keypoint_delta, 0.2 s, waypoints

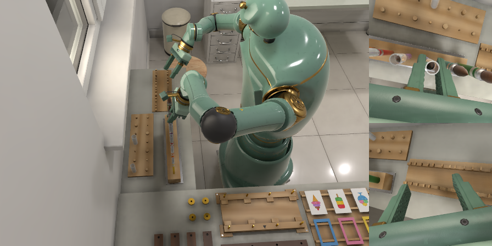R -70 933 969, -54 75 -38, -41 16 90, 66. L -56 902 676, -42 91 -3, -7 0 100, 16. Base. Camera 1809, 0 81 58, 100 0 0

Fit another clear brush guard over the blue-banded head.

R500500500 L500503500502499484499499516 B500500500
